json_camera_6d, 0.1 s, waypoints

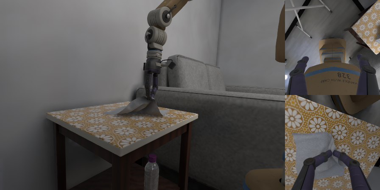R 33 6 605, -8 100 1, -43 -3 -90, 0, tips 0 -8 146, 0 8 146. L 101 -276 86, -3 99 11, -9 -12 99, 126, tips 0 75 146, 0 -74 147. Camera 650, 3 -99 -11
{"right": {"position": [0.033, 0.006, 0.605], "rotation": [0.898, 0.081, -0.433, -0.432, -0.027, -0.901], "gripper": 0.000, "thumb": [0.000, -0.008, 0.146], "index": [0.000, 0.008, 0.146]}, "left": {"position": [0.101, -0.276, 0.086], "rotation": [-0.996, -0.019, -0.092, -0.089, -0.116, 0.989], "gripper": 0.126, "thumb": [0.000, 0.075, 0.146], "index": [0.000, -0.074, 0.147]}}

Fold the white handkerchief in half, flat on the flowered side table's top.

{"right": {"position": [0.037, 0.003, 0.610], "rotation": [0.863, 0.085, -0.498, -0.496, -0.041, -0.867], "gripper": 0.000, "thumb": [0.000, -0.007, 0.144], "index": [0.000, 0.006, 0.145]}, "left": {"position": [0.101, -0.276, 0.085], "rotation": [-0.995, -0.022, -0.092, -0.089, -0.115, 0.989], "gripper": 0.126, "thumb": [0.000, 0.075, 0.146], "index": [0.000, -0.074, 0.147]}}
